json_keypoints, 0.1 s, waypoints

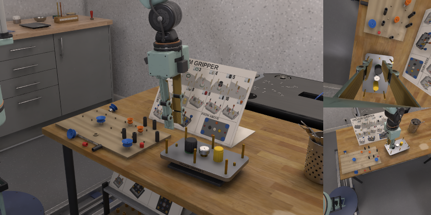R 824 348 159, 7 4 -100, -9 100 3, 39. Base. Camera 1532 -523 650, -61 70 -37, 75 66 0
{"arm": {"points": [815.8, 342.7, 278.1, 827.0, 318.4, 157.5, 821.9, 376.8, 159.6]}, "base": [0.0, 0.0, 0.000]}

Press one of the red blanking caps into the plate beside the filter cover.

{"arm": {"points": [743.4, 319.2, 271.9, 756.8, 298.5, 151.3, 752.5, 352.9, 153.9]}, "base": [0.0, -0.1, 0.000]}
